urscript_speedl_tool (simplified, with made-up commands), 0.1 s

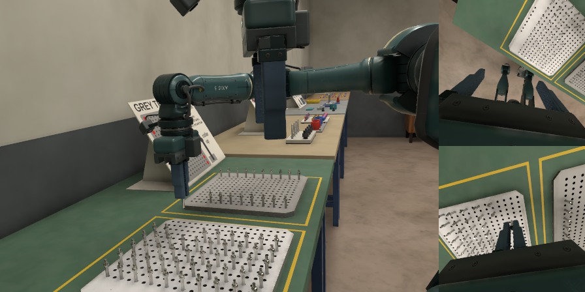R -93 225 682, 0 100 0, 36 0 93, 7. L 53 50 393, 0 100 0, 3 0 100, 110. Base. Camera 319, -1 19 98, 100 7 0

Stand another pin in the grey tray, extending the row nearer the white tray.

right: speedl(in_tool([0.040, 0.205, 0.002, 0.00, 0.00, 0.00]), a=5)
right: rq_move(254)
left: speedl(in_tool([0.000, 0.000, 0.000, 0.00, 0.00, 0.00]), a=5)
left: rq_move(0)
set_base([0.000, 0.000, 0.00])
